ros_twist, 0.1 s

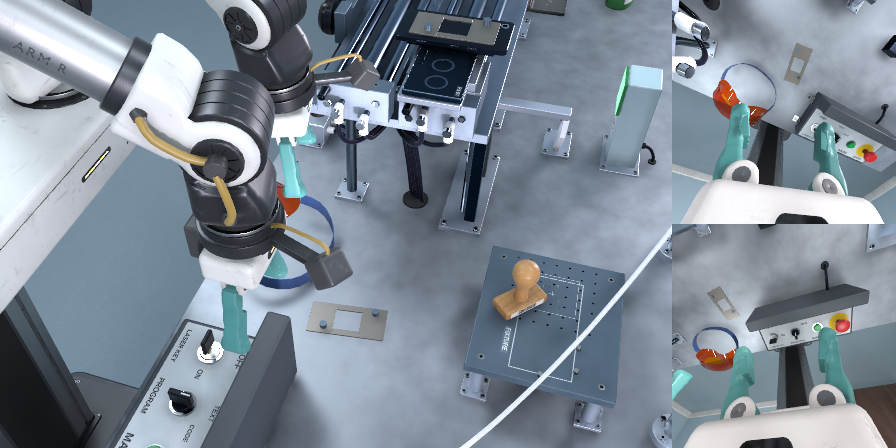R 434 -76 1063, 0 0 -100, 0 -100 0, 72. L 394 138 1041, 10 6 -99, 22 -98 -4, 72. Camera 640 -423 1566, -24 65 -72, 95 32 -3

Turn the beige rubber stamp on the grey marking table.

right_twist: {linear: {x: 0.000, y: 0.000, z: 0.000}, angular: {x: 0.00, y: 0.00, z: 0.00}}
right_gripper: {position: 0.072}
left_twist: {linear: {x: 0.214, y: -0.014, z: -0.063}, angular: {x: 0.10, y: -0.22, z: 0.45}}
left_gripper: {position: 0.072}
